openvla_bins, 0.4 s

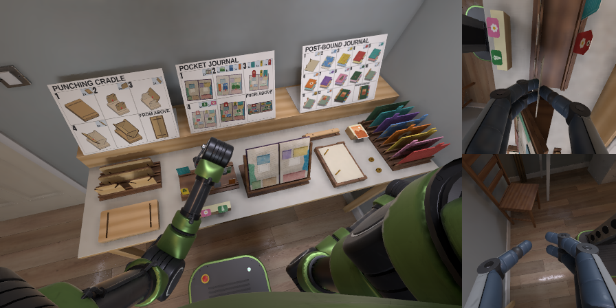R 588 318 633, 13 96 23, -99 15 -5, 21, tips 0 -20 145, 12 18 147, -12 18 146. L -42 61 823, 6 54 84, -24 -81 54, 0, tips 0 8 145, 12 -7 146, -12 -7 147. Base. Camera 1704, 0 -53 -85

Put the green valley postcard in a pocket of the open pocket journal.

128 128 128 128 128 128 43 128 128 128 128 128 128 128 128 128 160 146 109 134 128 128 0 128 128 128 128 128 128 128 128 128 128 128 128
